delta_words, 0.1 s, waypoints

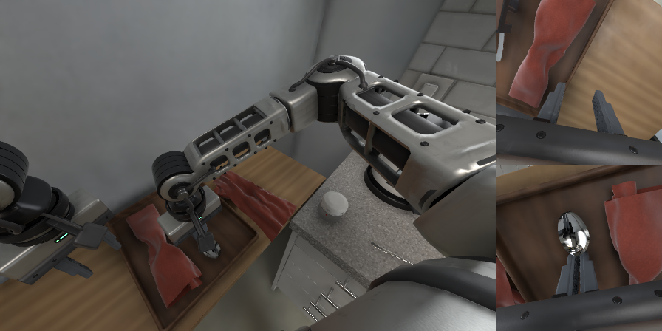R -111 421 189, 0 100 0, -70 0 -71, 5. L -261 340 115, 0 100 0, -49 0 -87, 41. Base. Head -22 45. Camera 443, 0 71 71, 100 0 0

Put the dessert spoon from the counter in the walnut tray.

R right 0 tipaway 0 open 14 L away 1 tipaway 0 open 10 B500500500 E500500
